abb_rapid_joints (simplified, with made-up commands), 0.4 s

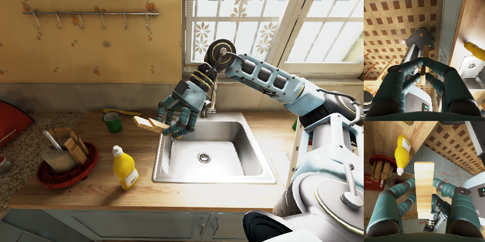R joints 87 78 -64 119 -47 78 44, 384 -174 1239, 0 70 -71, -100 -1 -1, 25, tips 19 -21 130, 19 21 130, -19 20 130, -19 -21 130. L joints 137 66 -106 124 -48 100 22, 314 208 1235, -15 -14 -98, 78 -62 -4, 0, tips 19 2 130, 19 -7 130, -19 -12 131, -19 7 130. Torso joints 792. Base. Head -34 40. Camera 124 -47 1502, 64 -43 -64, -56 -83 0
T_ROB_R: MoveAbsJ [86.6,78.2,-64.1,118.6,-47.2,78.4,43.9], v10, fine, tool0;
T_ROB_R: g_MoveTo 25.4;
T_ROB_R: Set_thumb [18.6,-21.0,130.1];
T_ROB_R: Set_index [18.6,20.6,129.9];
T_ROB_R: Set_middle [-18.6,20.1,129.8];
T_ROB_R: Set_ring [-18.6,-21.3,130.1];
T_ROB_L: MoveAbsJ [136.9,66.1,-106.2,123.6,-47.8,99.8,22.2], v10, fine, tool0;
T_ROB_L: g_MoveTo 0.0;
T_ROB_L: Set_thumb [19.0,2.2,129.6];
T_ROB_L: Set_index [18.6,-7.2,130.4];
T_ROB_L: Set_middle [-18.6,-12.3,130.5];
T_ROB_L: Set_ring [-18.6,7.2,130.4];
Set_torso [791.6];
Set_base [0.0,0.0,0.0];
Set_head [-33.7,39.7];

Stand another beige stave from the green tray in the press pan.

T_ROB_R: MoveAbsJ [86.6,78.3,-64.1,118.5,-47.1,78.5,43.8], v30, fine, tool0;
T_ROB_R: g_MoveTo 10.4;
T_ROB_R: Set_thumb [18.6,-0.5,122.7];
T_ROB_R: Set_index [18.6,-14.0,111.9];
T_ROB_R: Set_middle [-18.6,-13.7,110.9];
T_ROB_R: Set_ring [-18.6,13.7,111.1];
T_ROB_L: MoveAbsJ [136.9,65.9,-106.2,123.6,-47.7,99.8,22.2], v30, fine, tool0;
T_ROB_L: Set_thumb [18.8,-19.0,115.1];
T_ROB_L: Set_index [18.6,25.0,107.0];
T_ROB_L: Set_middle [-18.6,22.0,107.8];
T_ROB_L: Set_ring [-18.6,-25.5,106.4];
Set_base [5.6,7.0,-0.1];
